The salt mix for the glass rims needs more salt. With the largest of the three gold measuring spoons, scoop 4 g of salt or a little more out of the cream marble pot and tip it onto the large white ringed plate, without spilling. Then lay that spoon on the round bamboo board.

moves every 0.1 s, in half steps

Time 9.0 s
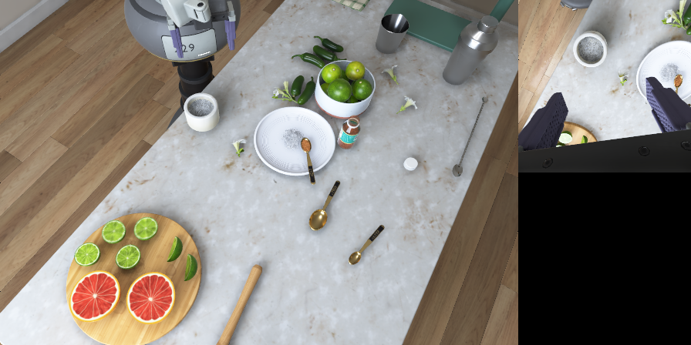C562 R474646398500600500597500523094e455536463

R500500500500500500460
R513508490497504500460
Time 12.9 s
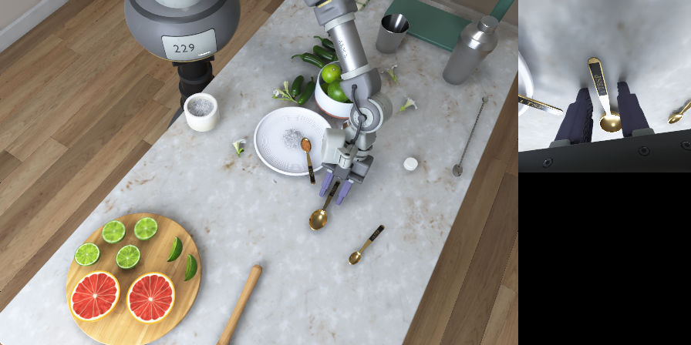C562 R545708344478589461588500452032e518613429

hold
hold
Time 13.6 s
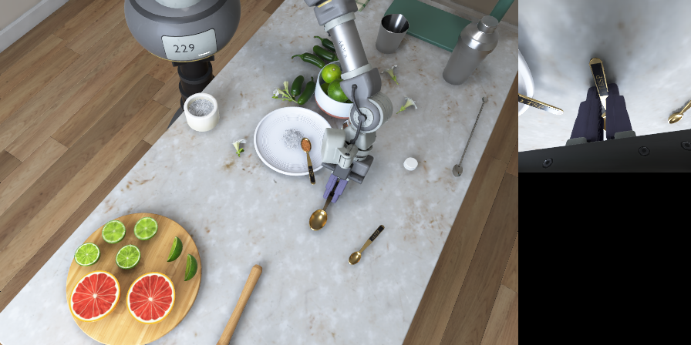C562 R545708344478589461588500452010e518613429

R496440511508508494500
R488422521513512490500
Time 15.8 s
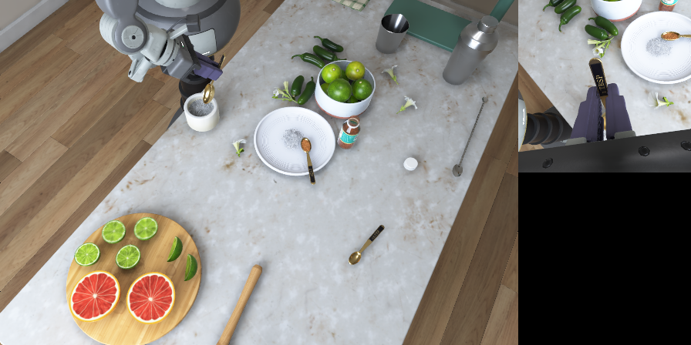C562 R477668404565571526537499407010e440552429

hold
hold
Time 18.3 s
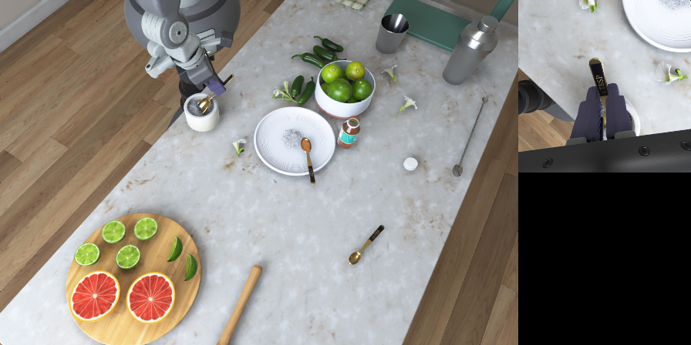C562 R478685405533593513536500407011e452552428

R508524504486500538500
R507524502485500536500
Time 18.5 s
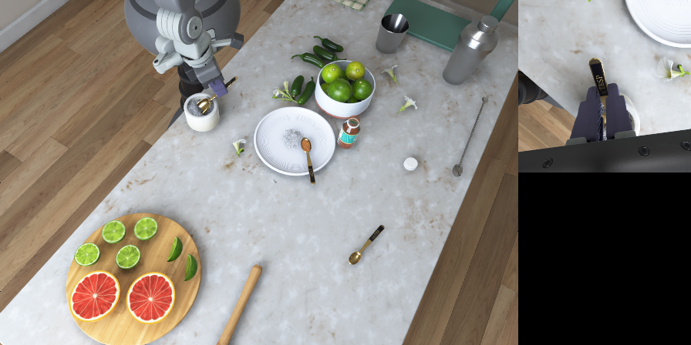C562 R479687406523597509536500407011e459552430

R507524502486500535500
R507522502486500535500
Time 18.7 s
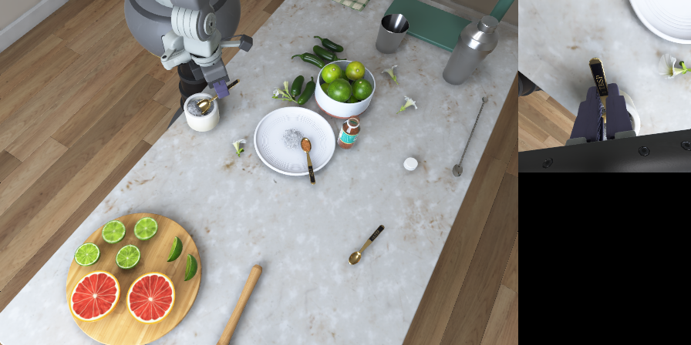C562 R479689406516598506536500407011e465552432

R507520502486500535500
R508518504485498536500
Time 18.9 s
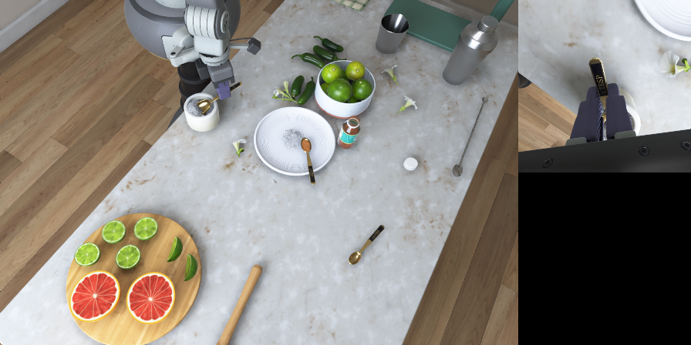C562 R480691406504600502536501407011e474553434

R511516504484498539500
R511516504482498543500
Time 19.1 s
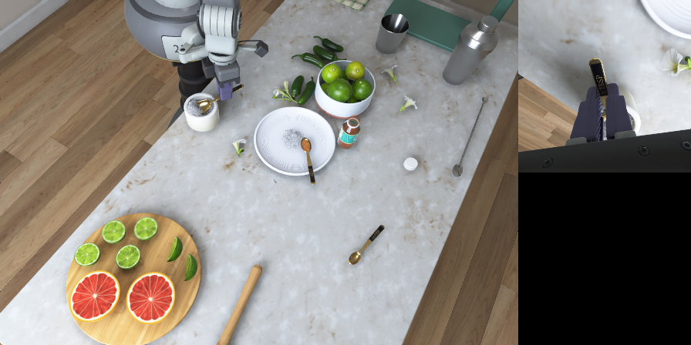C562 R481692407494600498536501407011e484555438

R512512503481500544500
R511510504479500546500
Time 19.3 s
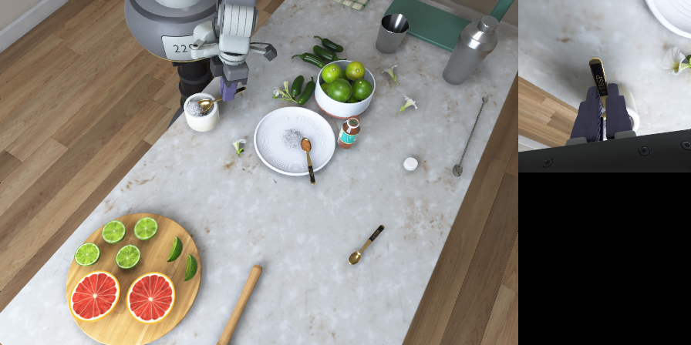C562 R482694407481598493536501407011e497559445

R509506506481500547500
R507502502481500547500
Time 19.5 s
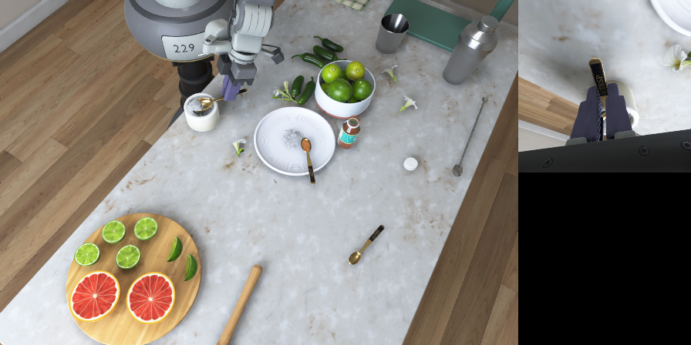C562 R482694407469594489536500407010e509565454

R506498501481500547500
R503496500481500547500
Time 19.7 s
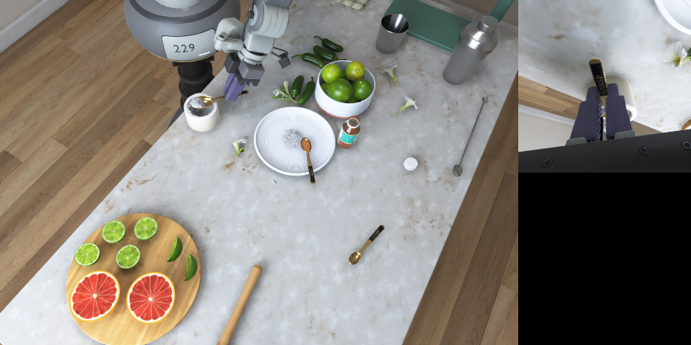C562 R483694407457589484536500407010e519573464

R497494500481498547500
R496492498482498543500
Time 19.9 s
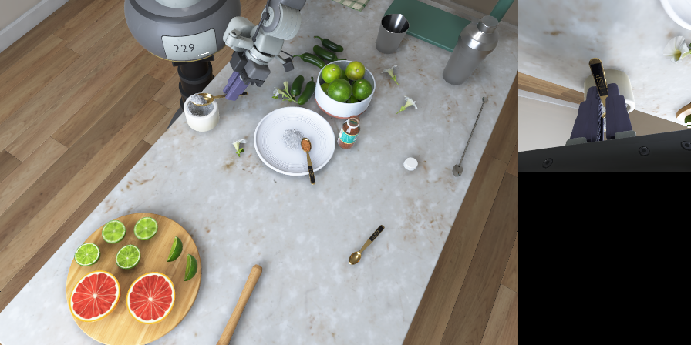C562 R483694407446582479536500407010e527582474

R493492498483498538500
R494494499489500526500
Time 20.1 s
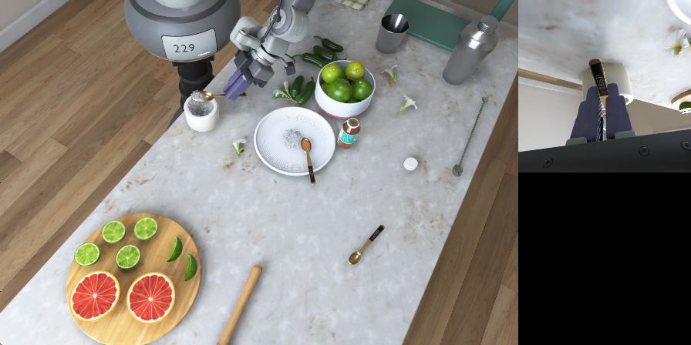C562 R482693407438575476537500407010e531590481

hold
hold
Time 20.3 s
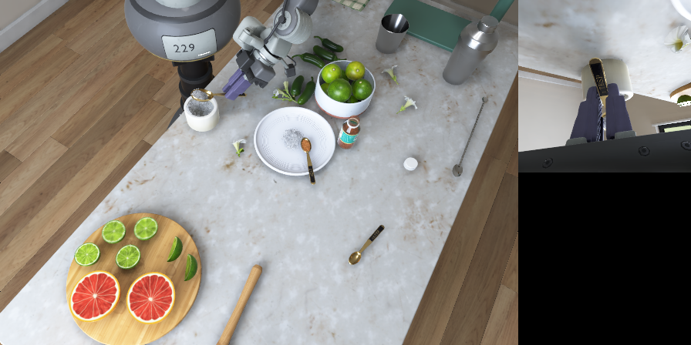C562 R482693407435572475537500407010e533595485

hold
hold
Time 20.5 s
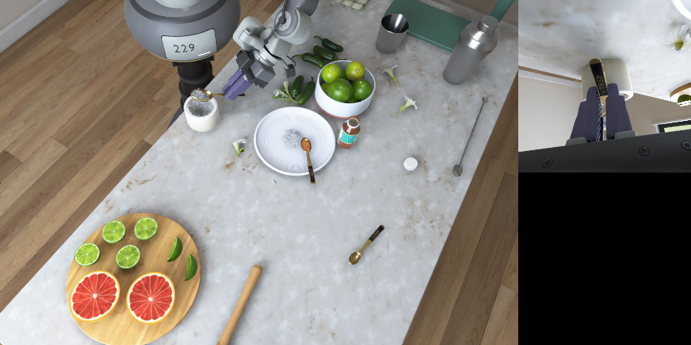C562 R482693407435572475537500407010e533595485

hold
hold
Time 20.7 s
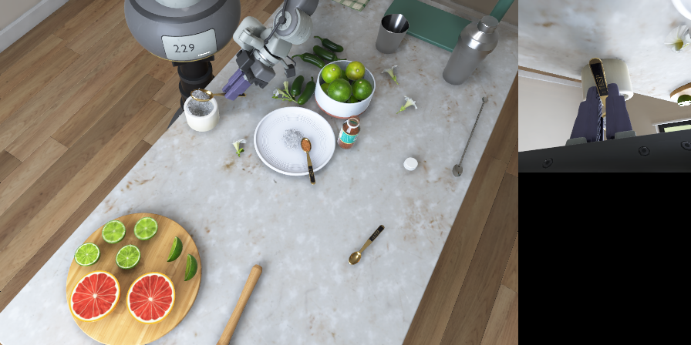C562 R482693407435572475537500407010e533595485

hold
hold
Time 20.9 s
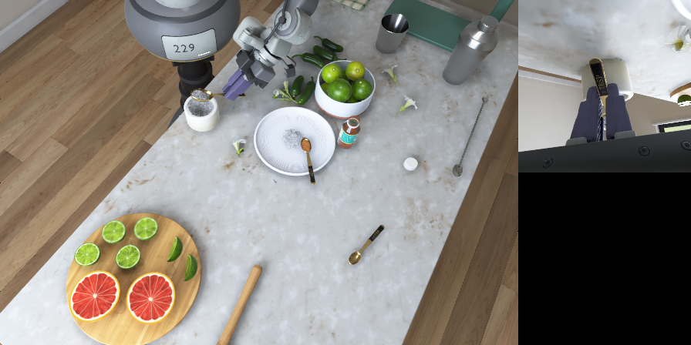C562 R482693407435572475537500407010e533595485

hold
hold
R520490497503500490500
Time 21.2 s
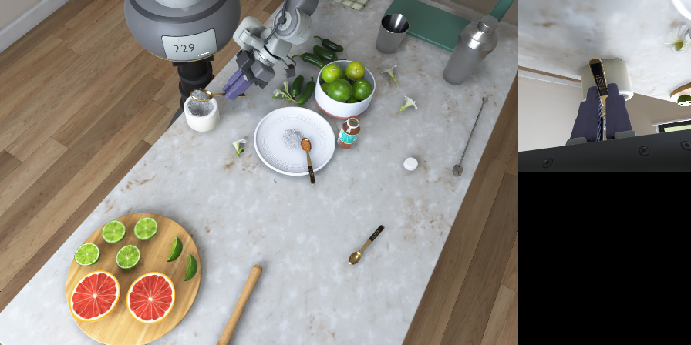C562 R482693407435572475537500407010e533595485

R541478494507500482500
R569470488511500472500
